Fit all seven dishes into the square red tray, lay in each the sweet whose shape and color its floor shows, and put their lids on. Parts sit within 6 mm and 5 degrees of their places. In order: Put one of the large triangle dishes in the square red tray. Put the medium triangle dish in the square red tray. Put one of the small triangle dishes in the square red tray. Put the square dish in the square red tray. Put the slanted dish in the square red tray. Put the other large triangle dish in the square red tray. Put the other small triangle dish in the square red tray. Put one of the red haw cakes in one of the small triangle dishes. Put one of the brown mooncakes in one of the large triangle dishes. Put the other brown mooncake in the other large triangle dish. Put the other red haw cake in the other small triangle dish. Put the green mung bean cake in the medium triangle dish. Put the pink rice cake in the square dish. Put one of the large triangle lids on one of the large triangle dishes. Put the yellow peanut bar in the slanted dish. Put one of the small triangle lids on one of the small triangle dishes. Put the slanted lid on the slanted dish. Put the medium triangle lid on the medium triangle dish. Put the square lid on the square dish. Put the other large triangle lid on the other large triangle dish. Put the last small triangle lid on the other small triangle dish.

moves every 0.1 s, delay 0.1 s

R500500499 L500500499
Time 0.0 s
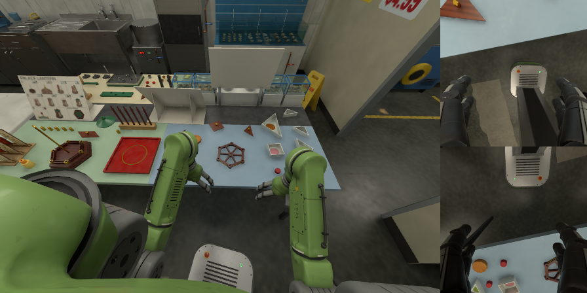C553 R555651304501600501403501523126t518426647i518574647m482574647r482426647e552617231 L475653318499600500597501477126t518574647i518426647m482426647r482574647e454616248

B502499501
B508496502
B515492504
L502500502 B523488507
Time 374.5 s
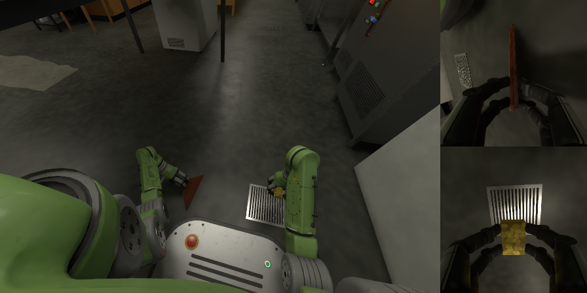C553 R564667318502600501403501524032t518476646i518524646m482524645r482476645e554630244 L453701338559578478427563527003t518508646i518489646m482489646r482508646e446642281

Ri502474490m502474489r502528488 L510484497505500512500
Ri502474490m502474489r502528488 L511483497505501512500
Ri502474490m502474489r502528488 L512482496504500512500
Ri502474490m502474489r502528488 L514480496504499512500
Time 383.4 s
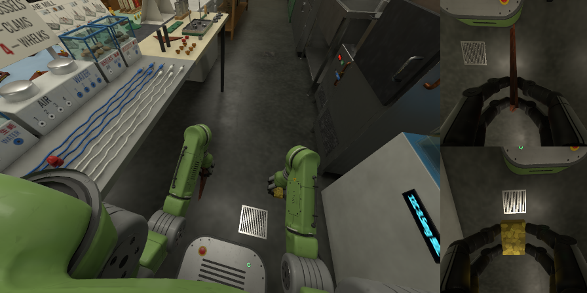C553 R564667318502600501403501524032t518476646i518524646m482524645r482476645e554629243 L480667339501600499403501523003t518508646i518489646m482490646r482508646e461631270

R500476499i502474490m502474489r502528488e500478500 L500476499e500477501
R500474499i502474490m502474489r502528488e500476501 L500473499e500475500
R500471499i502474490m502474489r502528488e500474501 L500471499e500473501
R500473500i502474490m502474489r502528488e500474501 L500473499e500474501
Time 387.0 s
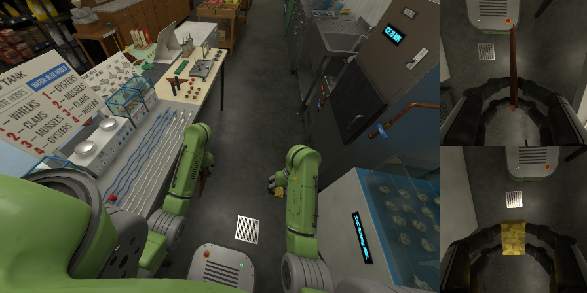C553 R564665317502600501403501524032t518476646i518524646m482524645r482476645e554629243 L480666339501600499403501523003t518508646i518489646m482490646r482508646e461630270

R500480499i502474490m502474489r502528488e500480501 L500480499e500481501
R500482499i502474490m502474489r502528488e500482500 L500481499e500482501
R500484499i502474490m502474490r502528488e500484500 L500484499e500484500
R500487499i502474490m502474490r502528488e501486500 L500487499e500486500
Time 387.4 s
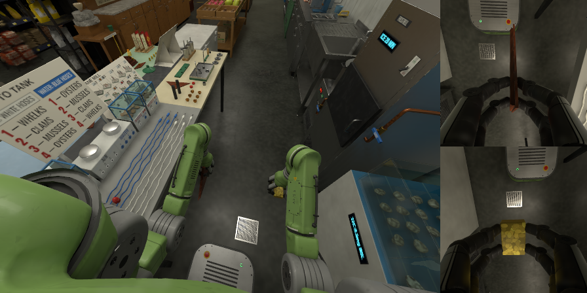C553 R564665317502600501403501524032t518476646i518524646m482524645r482476645e554628243 L480666339501600500403501523003t518508646i518489646m482490646r482509646e461630270

R500491499i502474490m502474489r502528488e500489500 L500491499e500490500
R500495499i502474490m502474489r502528488e500494500 L500494499e500494500
Ri502474490m502474489r502528488 Le500499501
Ri502474490m502474490r502528488e500499500 Le500499500
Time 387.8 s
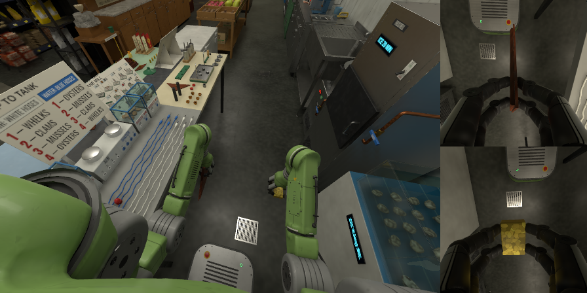C553 R564666318502600501403501524032t518476646i518524646m482524645r482476645e554629243 L481666339501600500403501523003t518508646i518489646m482490646r482509646e461630270

Ri502474490m502474490r502528488
R499498499i502474490m502474489r502528488
Ri502474490m502474489r502528488
Ri502474490m502474489r502528488 B500502500
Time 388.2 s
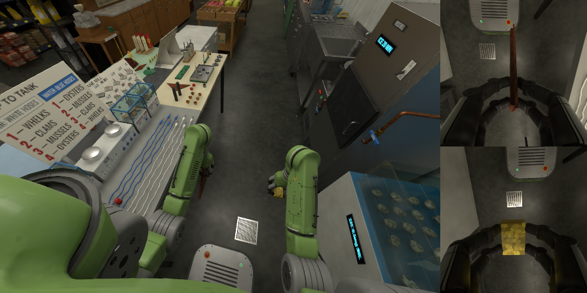C553 R564666318502600501403501524032t518476646i518524646m482524645r482476645e554628243 L481666339501600500403501523003t518508646i518489646m482490646r482509646e461630270

Ri502474490m502474490r502528488 B503512501
Ri502474490m502474490r502528488 B507527502
Ri502474490m502474489r502528488 B510539503
Ri502474490m502474489r502528488 B511542504
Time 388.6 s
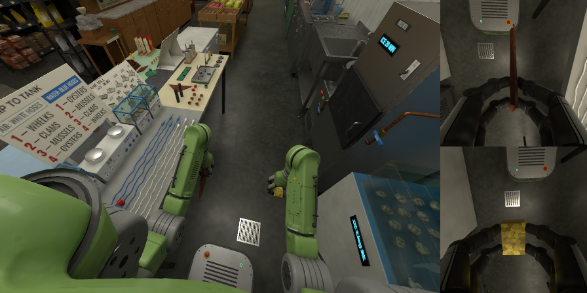C552 R562666319501600502403501524032t518476646i518524646m482524645r482476645e551628245 L479666340500600500403500523003t518508646i518489646m482490646r482509646e458630272

Ri502474490m502474490r502528488 B509535504
Ri502474490m502474490r502528488 B506521502
Ri502474490m502474489r502528488
Ri502474490m502474489r502528488
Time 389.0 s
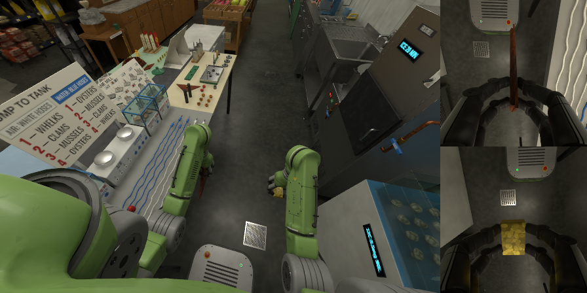C553 R567666316503600501403503524032t518476646i518524646m482524645r482476645e559628240 L483667337502600499403502523003t518508646i518489646m482490646r482509646e466630267

Ri502474490m502474490r502528488
Ri502474490m502474490r502528488
Ri502474490m502474490r502528488
Ri502474490m502474489r502528488
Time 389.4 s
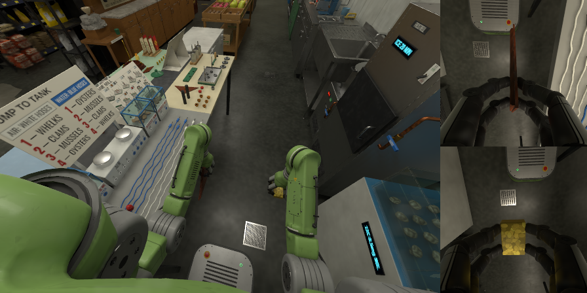C552 R563666318501600502403501524032t518476646i518524646m482524645r482476645e551628244 L479666339500600500403500523003t518508646i518489646m482490646r482509646e458630272

Ri502474490m502474489r502528488
Ri502474490m502474490r502528488
Ri502474490m502474490r502528488
Ri502474490m502474490r502528488
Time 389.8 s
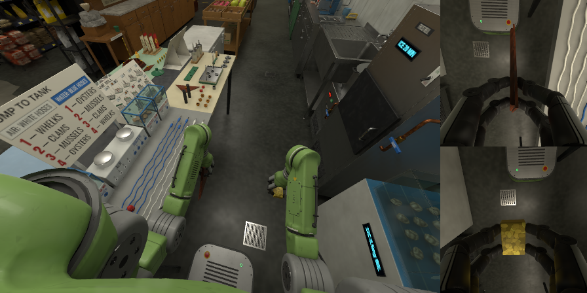C553 R564666317502600501403502524032t518476646i518524646m482524645r482476645e555628242 L481667339501600499403501523003t518508646i518489646m482490646r482509646e462630270

Ri502474490m502474489r502528488
Ri502474490m502474489r502528488 B498500497
Ri502474490m502474490r502528488 B494501491
Ri502474490m502474490r502528488 B490501483
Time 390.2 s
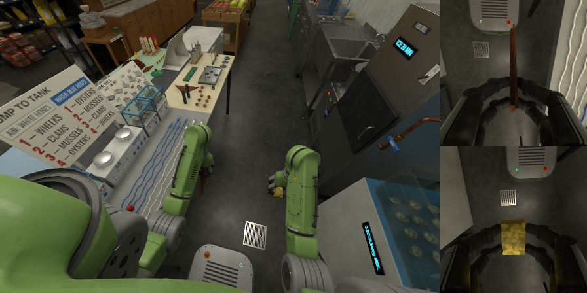C553 R564666317502600501403501524032t518476646i518524646m482524645r482476645e554628242 L480667339501600499403501523003t518508646i518489646m482490646r482509646e461630270

Ri502474490m502474490r502528488 B485500476
Ri502474490m502474489r502528488 B481500469
Ri502474490m502474489r502528488 B476501462
Ri502474490m502474490r502528488 B472501456
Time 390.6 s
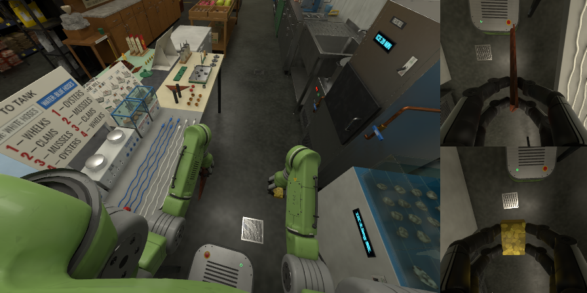C553 R564666317502600501403501524032t518476646i518524646m482524645r482476645e554628242 L480666338501600499403501523003t518508646i518489646m482490646r482509646e461630269

Ri502474490m502474490r502528488 B469501450
Ri502474490m502474490r502528488 B466502444
Ri502474490m502474489r502528488 B462502439
Ri502474490m502474490r502528488 B459502434
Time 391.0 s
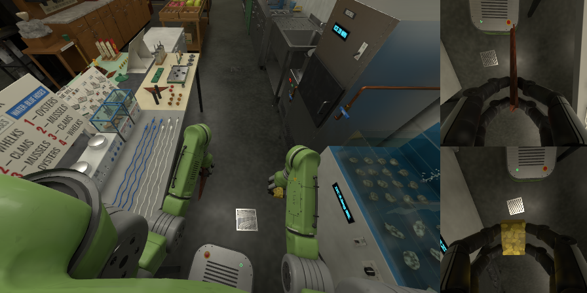C553 R564666317502600501403501524032t518476646i518524646m482524645r482476645e554628242 L480666338501600499403501523003t518508646i518489646m482490646r482509646e461630269

Ri502474490m502474490r502528488 B456503430
Ri502474490m502474490r502528488 B453504425
Ri502474490m502474490r502528488 B451504421
Ri502474490m502474490r502528488 B450504418
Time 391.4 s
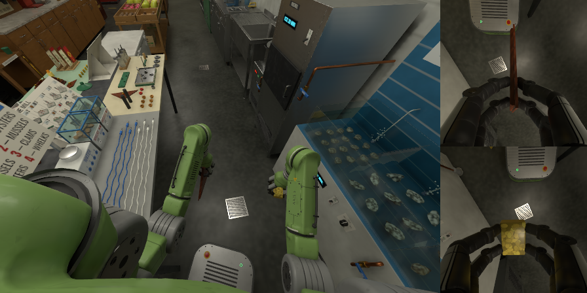C553 R564666317502600501403501524032t518476646i518524646m482524645r482476645e553628243 L480666338501600499403501523003t518508646i518489646m482490646r482509646e460630270

Ri502474490m502474490r502528488 B448504416
Ri502475490m502474490r502528488 B447504415
Ri502475490m502474490r502528488 B446504414
Ri502475490m502474490r502528488 B446504412
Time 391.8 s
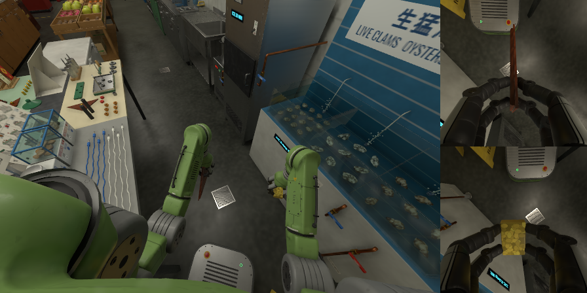C553 R564666317502600501403501524032t518476646i518524646m482524645r482476645e553628243 L480666339501600499403501523003t518508646i518489646m482490646r482508646e460630270

Ri502474490m502474490r502528488 B446504412
Ri502474490m502474489r502528488 B446504413
Ri502474490m502474490r502528488 B447504414
Ri502474490m502474490r502528488 B448504416
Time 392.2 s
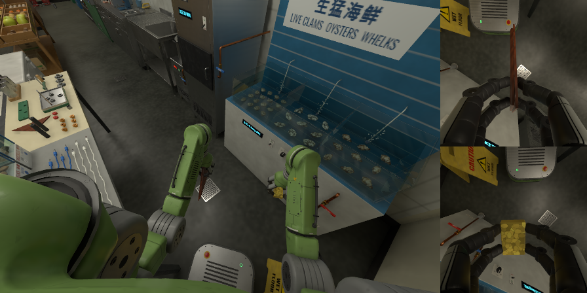C553 R564666318502600502403501524032t518476646i518524646m482524645r482476645e553628248 L480666339501600499403501523003t518508646i518490646m482490646r482508646e460630272

Ri502475490m502474490r502528488 B449504418
Ri502475490m502474490r502528488 B451504421
Ri502475490m502474490r502528488 B453504424
Ri502475490m502474490r502528488 B455503428
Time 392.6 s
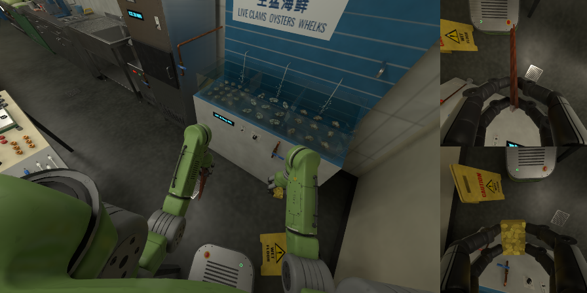C553 R564666318502600502403501524032t518476646i518524646m482524645r482476645e554628244 L480666339501600500403501523003t518508646i518490646m482490646r482508646e461630271

Ri502474490m502474489r502528488 B458502433
Ri502474490m502474489r502528488 B462502438
Ri502475490m502474490r502528488 B465502443
Ri502475490m502474490r502528488 B468502448
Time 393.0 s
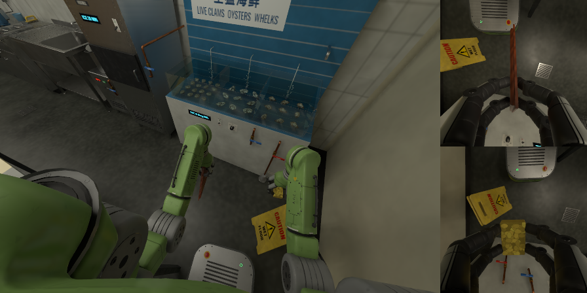C553 R564666318502600502403501524032t518476646i518524646m482524645r482476645e554628244 L480666339501600500403501523003t518508646i518490646m482490646r482508646e461630271

Ri502475490m502474490r502528488 B472501454
Ri502475490m502474489r502528488 B476501461
Ri502475490m502474489r502528488 B480501468
Ri502475490m502474490r502528488 B484501475
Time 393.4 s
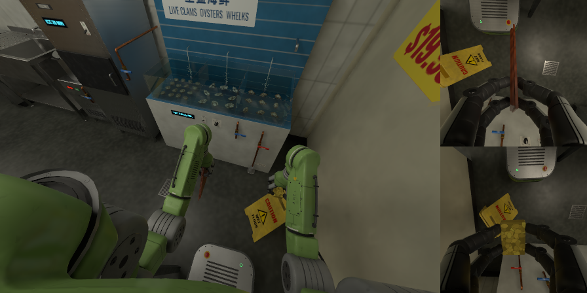C553 R564666318502600502403501524032t518476646i518524646m482524645r482476645e554628246 L481666339501600500403501523003t518508646i518490646m482490646r482508646e461630272

Ri502474490m502474490r502528488 B489500482
Ri502474490m502474490r502528488 B493500489
Ri502474490m502474489r502528488
Ri502475490m502474489r502528488
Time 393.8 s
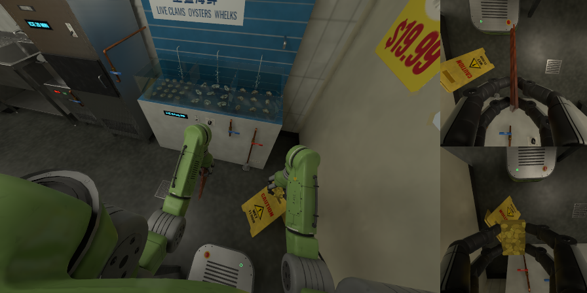C553 R564666318502600502403501524032t518476646i518524646m482524645r482476645e554628244 L481666339501600500403501523003t518508646i518490646m482490646r482508646e461630271

Ri502475490m502474490r502528488
Ri502475490m502474490r502528488
Ri502474490m502474490r502528488
Ri502474490m502474489r502528488
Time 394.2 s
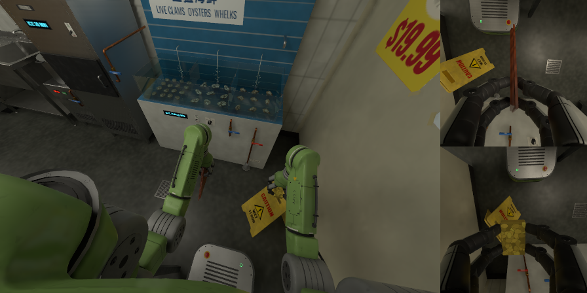C553 R564666317502600501403501524032t518476646i518524646m482524645r482476645e554628243 L481666339501600499403501523003t518508646i518490646m482490646r482508646e461630270

Ri502475490m502474489r502528488
Ri502475490m502474490r502528488
Ri502475490m502474490r502528488
Ri502474490m502474490r502528488
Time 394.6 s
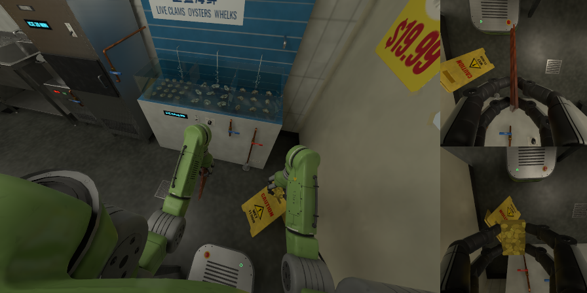C553 R564666318502600501403501524032t518476646i518524646m482524645r482476645e554628243 L481666339501600500403501523003t518508646i518490646m482490646r482508646e461630270

Ri502474490m502474489r502528488
Ri502475490m502474489r502528488 B499500500
Ri502475490m502474490r502528488 B497500500
Ri502475490m502474490r502528488 B493500500
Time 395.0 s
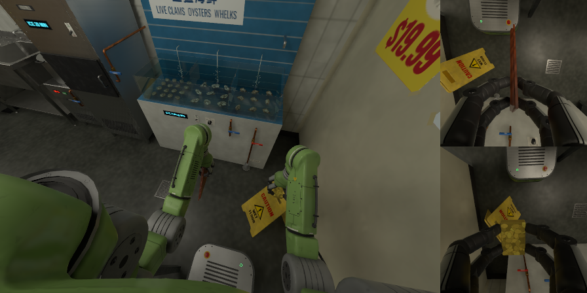C553 R564666317502600501403501524032t518476646i518524646m482524645r482476645e554628243 L481666339501600499403501523003t518508646i518490646m482490646r482508646e461630270

Ri502474490m502474490r502528488 B489500500
Ri502474490m502474489r502528488 B486500500
Ri502475490m502474489r502528488 B483500500
Ri502475490m502474490r502528488 B479501500
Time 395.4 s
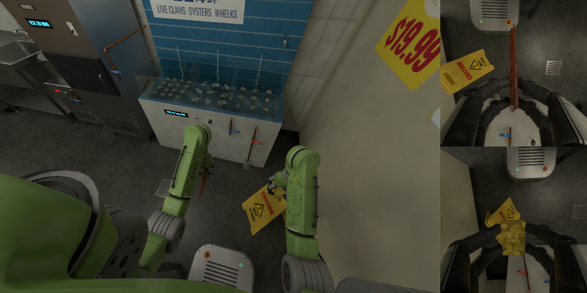C553 R564666317502600501403501524032t518476646i518524646m482524645r482476645e554628242 L480666338501600500403501523003t518508646i518490646m482490646r482508646e461630270

Ri502475490m502474490r502528488 B475501500
Ri502474490m502474490r502528488 B472500499
Ri502474490m502474489r502528488 B469500499
Ri502475490m502474489r502528488 B466501500
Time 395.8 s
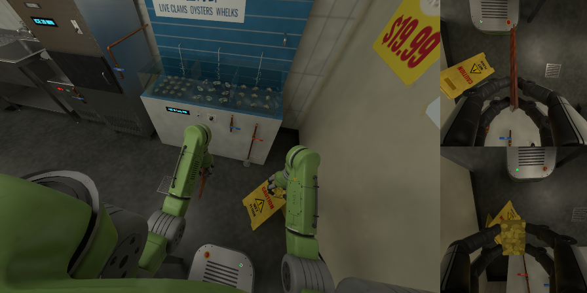C553 R564666317502600501403501524032t518476646i518524646m482524645r482476645e554628242 L481666338501600499403501523003t518508646i518490646m482490646r482508646e461630269

Ri502475490m502474490r502528488 B463501500
Ri502475490m502474490r502528488 B460500500
Ri502474490m502474489r502528487 B457500499
Ri502475490m502474489r502528488 B453501500
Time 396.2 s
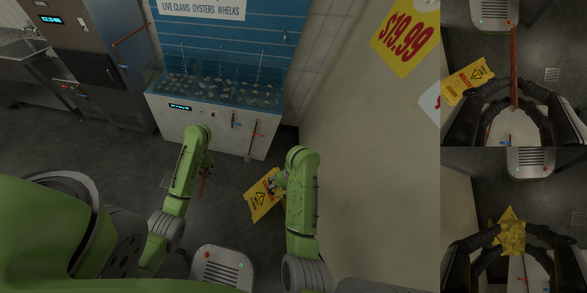C553 R564666317502600501403501524032t518476646i518524646m482524645r482476645e555628245 L481666338501600499403501523003t518508646i518490646m482490646r482508646e462630272

Ri502475490m502474489r502528488 B451501500
Ri502474490m502474489r502528488 B448501500
Ri502474490m502474489r502528488 B445501499
Ri502474490m502473489r502528488 B443501499
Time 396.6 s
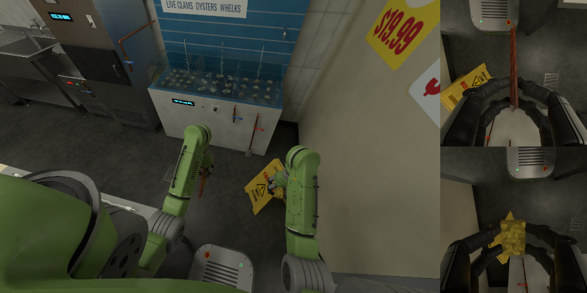C553 R564666317502600501403501524032t518476646i518524646m482524645r482476645e554628242 L480666338501600499403501523003t518508646i518490646m482490646r482508646e461630270

Ri502474490m502474489r502528488 B441501499
Ri502474490m502474489r502528488 B438501500
Ri502474490m502474489r502528488 B435501500
Ri502474490m502474489r502528488 B434501499
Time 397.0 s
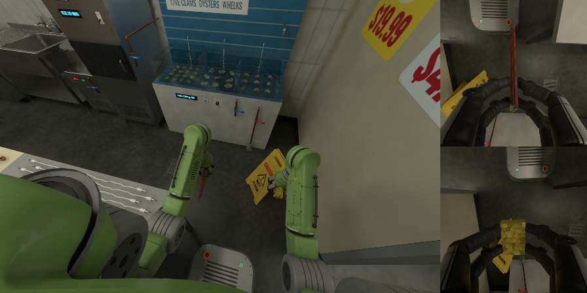C553 R564666317502600501403501524032t518476646i518524646m482524645r482476645e554628242 L480666338501600499403501523003t518508646i518490646m482490646r482508646e461630270

Ri502474490m502474489r502528488 B432501499
Ri502474490m502474489r502528488 B430501499
Ri502474490m502474489r502528488 Lt500471483i500544465m500544465r500461472 B429501500
Ri502474490m502474489r502528488 B427501500
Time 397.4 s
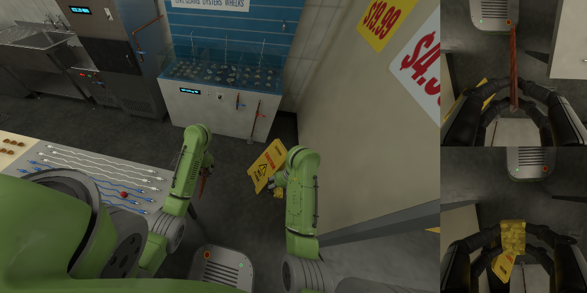C553 R564666317502600501403501524032t518476646i518524646m482524645r482476645e554628243 L481666339501600500403501523003t518508646i518490646m482490646r482509646e461630270

Ri502474490m502474489r502528488 B426501499
Ri502474490m502474489r502528488 B424501499
Ri502474490m502474489r502528488 B424502499
Ri502474490m502474489r502528488 B422502500
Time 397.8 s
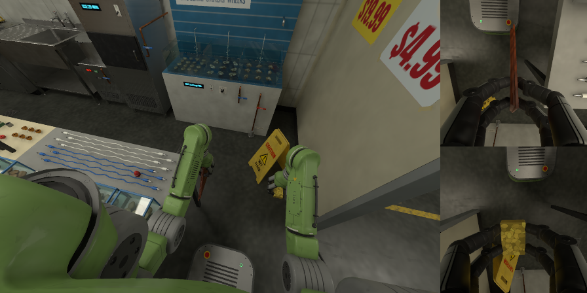C553 R564666317502600501403501524032t518476646i518524646m482524645r482476645e554628243 L480666339501600499403501523003t518508646i518490646m482490646r482509646e461630270

Ri502474490m502474489r502528488 B422501499
Ri502474490m502474489r502528488 B421501499
Ri502474490m502474489r502528488 B421501499
Ri502474490m502474489r502528488 B420501500
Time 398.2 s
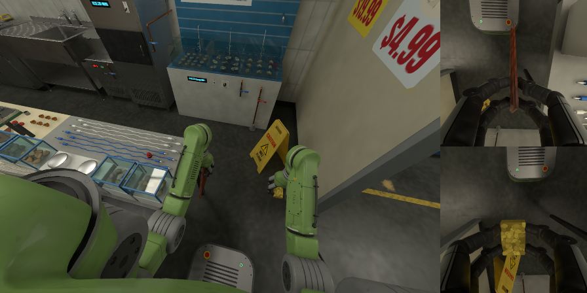C553 R564666317502600501403501524032t518476646i518524646m482524645r482476645e554628243 L481666339501600499403501523003t518508646i518490646m482490646r482509646e461630270

Ri502474490m502474489r502528488 B421501500
Ri502474490m502474489r502528488 B420502499
Ri502474490m502474489r502528488 B421502499
Ri502474490m502474489r502528488 B421501499
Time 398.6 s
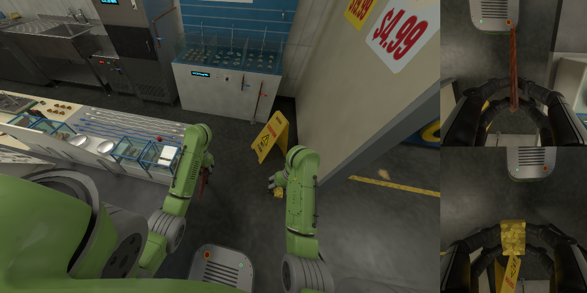C553 R564666318502600501403501524032t518476646i518524646m482524645r482476645e554628243 L481666339501600500403501523003t518508646i518490646m482490646r482509646e461630270

Ri502474490m502474489r502528488 B422501499
Ri502474490m502474489r502528488 B422501499
Ri502474490m502474489r502528488 B423501500
Ri502474490m502474489r502528488 B424501500
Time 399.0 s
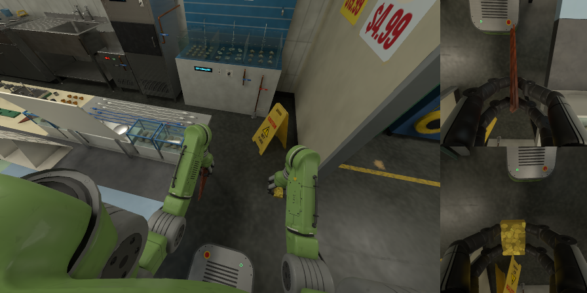C553 R564666318502600501403501524032t518476646i518524646m482524645r482476645e554628243 L481666339501600500403501523003t518508646i518490646m482490646r482509646e461630270

Ri502474490m502474489r502528488 B426501499
Ri502474490m502474489r502528488 B427501499
Ri502474490m502474489r502528488 B428501499
Ri502474490m502474489r502528488 B429501500
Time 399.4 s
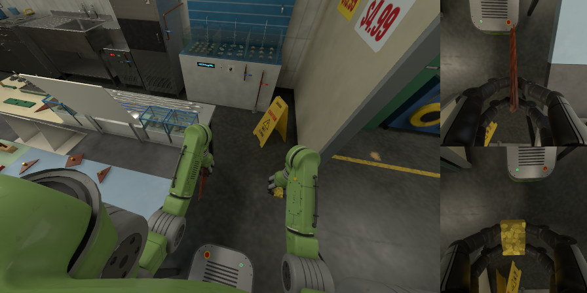C553 R564666318502600501403501524032t518476646i518524646m482524645r482476645e554628243 L481666339501600500403501523003t518508646i518490646m482490646r482509646e461630271

Ri502474490m502474489r502528488 B431501500
Ri502474490m502474489r502528488 B434501500
Ri502474490m502474489r502528488 B435501499
Ri502474490m502474489r502528488 B437501499
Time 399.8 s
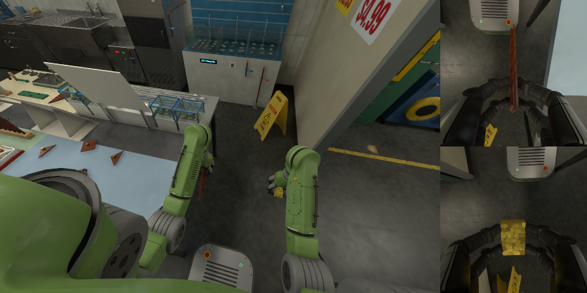C553 R564666318502600502403501524032t518476646i518524646m482524645r482476645e554628244 L481666339501600500403501523003t518508646i518490646m482490646r482509646e461630271

Ri502474490m502474489r502528488 B439501499
Ri502474490m502474489r502528488 B442501500
Ri502474490m502474489r502528488 B445501500
Ri502474490m502474489r502528488 B447501499
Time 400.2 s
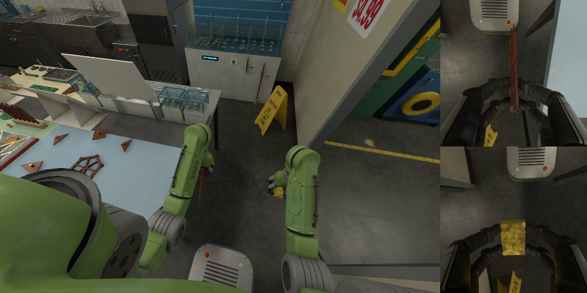C553 R564666318502600502403501524032t518476646i518524646m482524645r482476645e554628244 L481666339501600500403501523003t518508646i518490646m482490646r482509646e461630271

Ri502474490m502474489r502528488 B450501499
Ri502474490m502474489r502528488 B453501500
Ri502474490m502474489r502528488 B456501500
Ri502474490m502474489r502528488 B458501499
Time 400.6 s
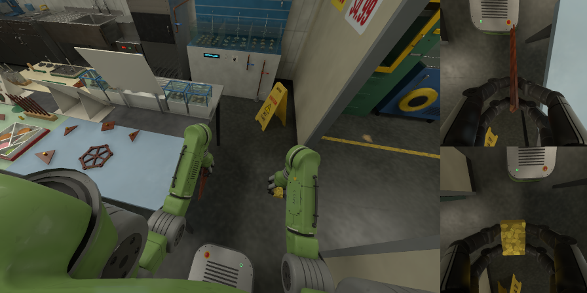C553 R564666318502600502403501524032t518476646i518524646m482524645r482476645e554628244 L481666339501600500403501523003t518508646i518490646m482490646r482509646e461630271

Ri502474490m502474489r502528488 B461500499
Ri502474490m502474489r502528488 B464500500
Ri502474490m502474489r502528488 B468501500
Ri502474490m502474489r502528488 B471501500
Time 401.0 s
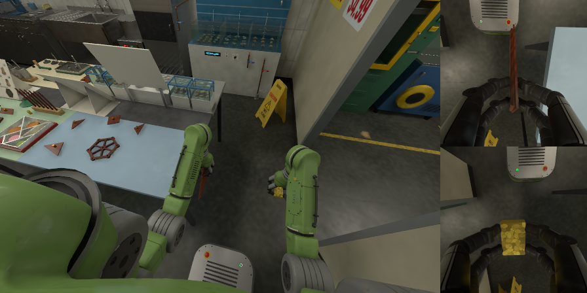C553 R564666318502600502403501524032t518476646i518524646m482524645r482476645e554628244 L481666339501600500403501523003t518508646i518490646m482490646r482509646e461630271

Ri502474490m502474489r502528488 B474500500
Ri502474490m502474489r502528488 B478500500
Ri502474490m502474489r502528488 B482500500
Ri502474490m502474489r502528488 B485500500
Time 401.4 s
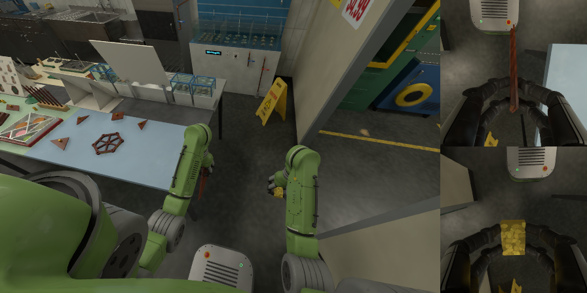C553 R564666318502600502403501524032t518476646i518524646m482524645r482476645e554628244 L481666339501600500403501523003t518508646i518490646m482490646r482509646e461630271

Ri502474490m502474489r502528488 B488500500
Ri502474490m502474489r502528488 B491501500
Ri502474490m502474489r502528488
Ri502474490m502474489r502528488
